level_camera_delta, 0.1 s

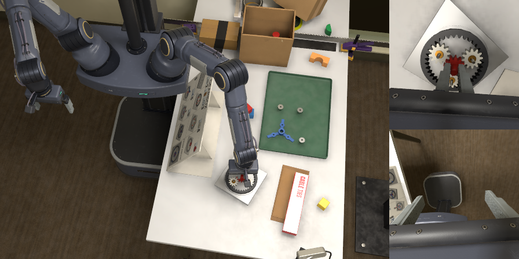R -537 1353 766, 0 100 0, -99 0 13, 110. L 124 1735 650, 0 100 0, -100 0 -1, 13. Base. Camera 1792, -3 90 44, 100 4 0

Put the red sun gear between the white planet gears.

R500500500500500500500 L499505500500500500487 B500500500
